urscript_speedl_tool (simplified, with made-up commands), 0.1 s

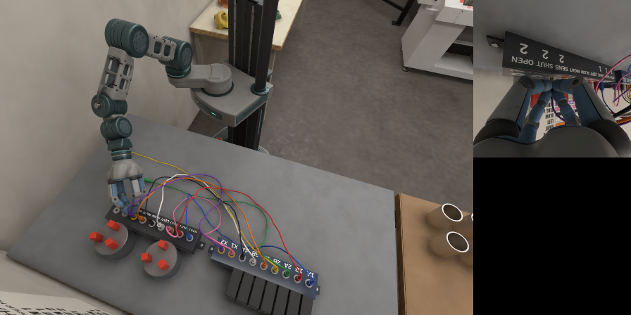R -331 726 288, 18 57 -80, 77 -59 -24, 8, tips 0 -13 158, 13 0 158, 0 14 158, -14 0 158. Base. Camera 806, 2 83 56, 100 -2 0

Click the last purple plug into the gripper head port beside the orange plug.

speedl(in_tool([0.012, -0.012, 0.011, 0.00, 0.00, 0.00]), a=5)
rq_move(255)
set_thumb([0.000, 0.000, 0.000])
set_index([0.000, 0.000, 0.000])
set_middle([0.000, -0.010, 0.000])
set_ring([0.010, 0.000, 0.000])
set_base([0.000, 0.000, 0.00])
